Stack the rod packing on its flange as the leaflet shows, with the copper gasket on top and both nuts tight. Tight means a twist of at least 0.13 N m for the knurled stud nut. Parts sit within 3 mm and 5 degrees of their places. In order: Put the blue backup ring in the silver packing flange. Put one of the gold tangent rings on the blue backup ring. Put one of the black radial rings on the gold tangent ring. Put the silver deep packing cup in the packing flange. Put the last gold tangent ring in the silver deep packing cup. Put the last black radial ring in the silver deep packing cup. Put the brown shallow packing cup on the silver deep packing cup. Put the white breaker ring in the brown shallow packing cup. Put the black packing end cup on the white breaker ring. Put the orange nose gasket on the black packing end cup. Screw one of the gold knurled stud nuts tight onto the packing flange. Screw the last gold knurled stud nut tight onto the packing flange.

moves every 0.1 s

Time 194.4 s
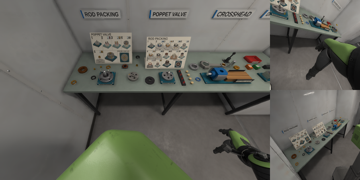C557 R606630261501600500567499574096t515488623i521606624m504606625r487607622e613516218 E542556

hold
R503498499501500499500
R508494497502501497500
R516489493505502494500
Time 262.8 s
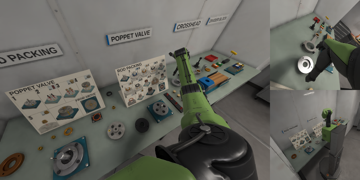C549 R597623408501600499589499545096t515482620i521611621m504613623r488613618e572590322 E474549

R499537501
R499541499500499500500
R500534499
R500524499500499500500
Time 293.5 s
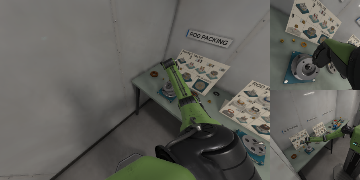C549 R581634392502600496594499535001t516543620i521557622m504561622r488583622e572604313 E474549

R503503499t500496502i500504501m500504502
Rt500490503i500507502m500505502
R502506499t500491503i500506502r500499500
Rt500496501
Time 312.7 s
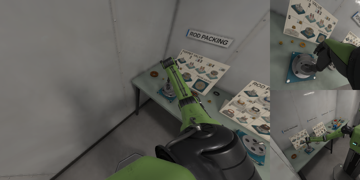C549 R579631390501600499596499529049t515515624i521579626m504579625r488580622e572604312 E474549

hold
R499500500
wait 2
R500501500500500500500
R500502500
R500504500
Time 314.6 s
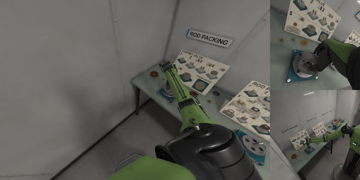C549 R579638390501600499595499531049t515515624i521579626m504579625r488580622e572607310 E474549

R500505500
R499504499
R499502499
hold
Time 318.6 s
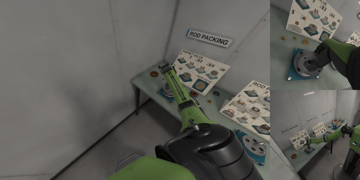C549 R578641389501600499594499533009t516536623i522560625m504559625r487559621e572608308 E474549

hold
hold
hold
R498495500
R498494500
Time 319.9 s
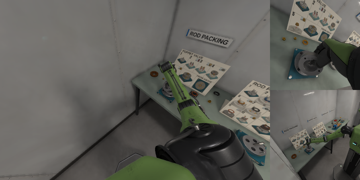C549 R576638389501600499594499533009t516536623i522560625m504559625r488559622e572607309 E474549

hold
hold
hold
R495496500500498501500
R490495501500495501500
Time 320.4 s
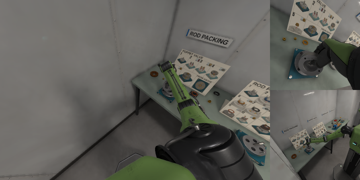C549 R576637389501600499594500533009t516536623i522560625m504559625r488559622e571607309 E474549

R482495504499490501500t499526489
R476496507499485502500
R471497510499482502500
R470499511500482502500
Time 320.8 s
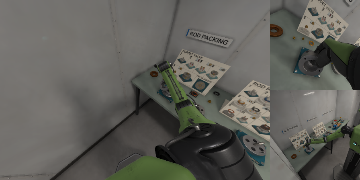C549 R567637392500600498586501551009t515536623i522559625m504559625r488559622e568609310 E474549

R471500511500482501500
R471501511500482501500t501526489i498481492r501493497
R472502513500482501500
R472504514501482501500
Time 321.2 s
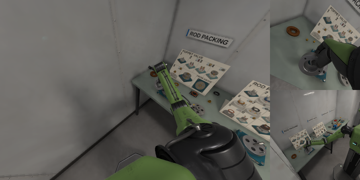C549 R556639397500600498571502571008t515536623i520559625m503559624r488559621e562611310 E474549

R473507514501483500500
R475510512501484500500
R478514510501486500500
R482517508501488500500
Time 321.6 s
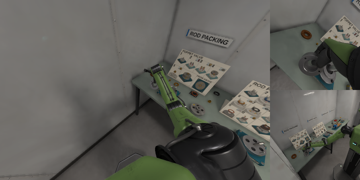C549 R547645402501600499553500585008t515536623i519559625m503559624r488558621e557613311 E474549

R487518505501492501500
R492516502501495501500
R496511500500497501500
R497505500
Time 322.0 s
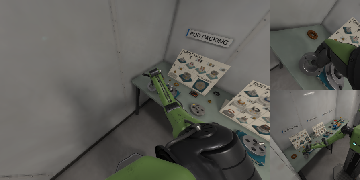C549 R543652403501600500546500589008t515536623i519559625m503559624r488558621e554615309 E474549

R498500500500499501500
hold
hold
hold
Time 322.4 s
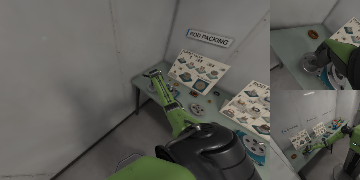C549 R543654404501600500545500589008t515536623i519559625m503559624r488558621e554615309 E474549

hold
R499498499499499500500
R499500499
R498501499t500525490m501492496
R498500498
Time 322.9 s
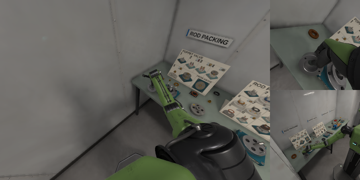C549 R543655404501600500544500590008t515536623i519559625m504559624r488558621e554615309 E474549

R498500498500499500500
R499502498
R499503499
R499503499
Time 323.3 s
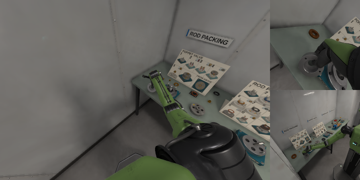C549 R543656404501600500543499590006t514537623i519558625m504558624r488558621e554616309 E474549

R499496499
hold
hold
hold
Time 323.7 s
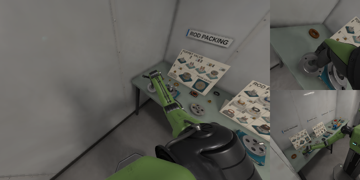C549 R543656403501600500543500590006t514537623i519558624m504557624r488558621e554616309 E474549

hold
hold
Rt501521492i501485494m501495498
R499496501t500516494i501488495m501496498r500496498
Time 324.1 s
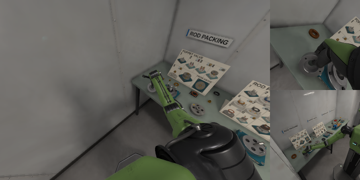C549 R543656404501600500543500590006t514537623i519558625m504558624r488558621e554616309 E474549

R500496502t500512496i501489496m500497499
R501496504t500510497i500491497m500498499r500497498
R502496505500501500500t500510497i500492497r500497499
R503497505t500509497i500493497m500499499r500498499
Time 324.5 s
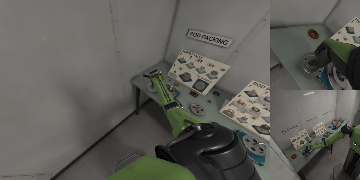C549 R544656405501600500544500590007t514535623i520557624m505558624r488558621e554615310 E474549

R503497505i500494498
R502498505t501508497
R502498505t501508498i500495499m500499500
R502498504t501507498i500495498
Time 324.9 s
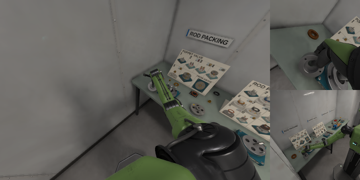C549 R545656408501600500544500590008t514535623i521557625m504558624r488558621e553613312 E474549

R502499504
R503500504
R503500504i500496499
R502500504
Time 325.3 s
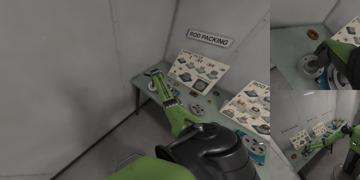C549 R546657410501600499544500590009t514534623i521558625m504558624r488558621e552612314 E474549

R502501504r500498499
R502500503
hold
R501499499501500500500
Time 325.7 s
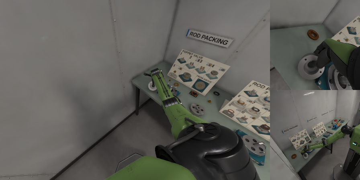C549 R547657411501600499544500590010t514533624i521558625m504558624r487558621e551611315 E474549

R501499499
R501502499t502507499i500496499m500501500r500499499
R502502501t501502500i500499500m500501500r500499500
R502501503t500499500i500501500r500501500
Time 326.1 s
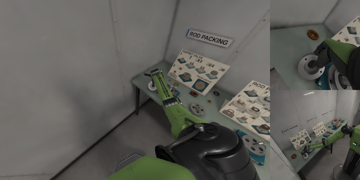C549 R547658412500600500544500590012t514532624i521560626m504559624r487559621e551611315 E474549

R502499504t500498500i500501500m500502500r500502500
R502498504501499500500t500497499i500502499m500503500r500503500
R502498504i500502499m500503500r500503500
R502498503t500498500m500502500
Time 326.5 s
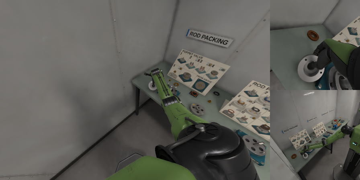C549 R548658414500600500543500590019t513529623i521564625m504563625r487564622e551609316 E474549

R502498503t500499500
R502500503500499500500r500499499
R502501504t500501500i499498500m500500499
R502501503
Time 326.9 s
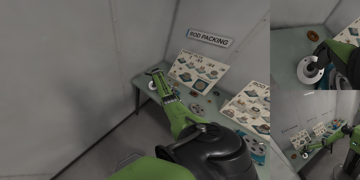C549 R548659415501600500543500590021t513529624i521565625m504564625r487564621e550608318 E474549

R502500503r501499499
R502501502i500497499m500498499r501499499
R502501502500499500500
R502502502i500497499m500497499
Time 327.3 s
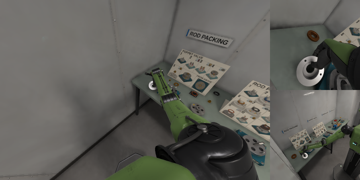C549 R549660417501600500542500591021t513528624i521565625m504565625r488563620e549606319 E474549

Ri500496499m501496499r499500501
Rt501501500i501500500m500499500r499502501
Rt501499500i500503501m500502501
Rm499503501r500502501
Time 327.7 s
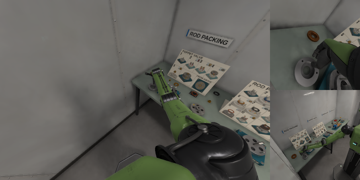C549 R549660417501600500542500591020t514529624i521564625m505564624r487565621e549605320 E474549

Rr501502501
Rt501499501i500501500m500502501
R500500499i500501500
R502502499
hold
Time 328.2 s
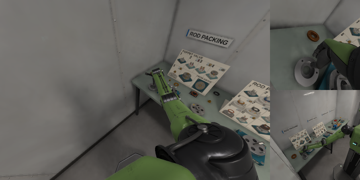C549 R550660417501600500542500591023t515527625i521566625m504566625r488566622e549606320 E474549

R501501500
hold
hold
R498500498t500493500i500507500m500507500r500507500
R496500495t500485500i500516500m500515500r500514500
